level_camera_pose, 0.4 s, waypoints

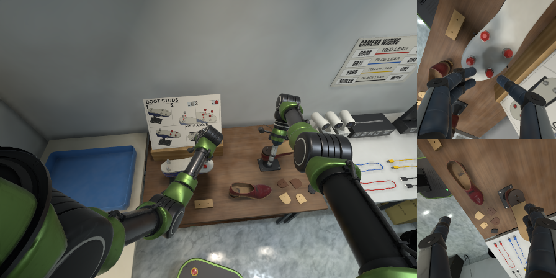R 291 752 503, 0 100 0, 28 0 96, 126, tips 0 -75 146, 12 74 147, -12 74 147. L -26 847 533, 2 100 -2, -57 3 82, 36, tips 0 27 145, 12 -26 146, -12 -26 146. Base. Camera 1841, 0 80 60, 100 0 0
R573688376500600500528500596126t500500500i500500500m500500500 L494712383502600498443503582036t500500500i500500500m500500500 B500500500

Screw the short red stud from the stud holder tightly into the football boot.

R573688375500600500528500596126 L484703356501600499443501582037i500499500m500499500
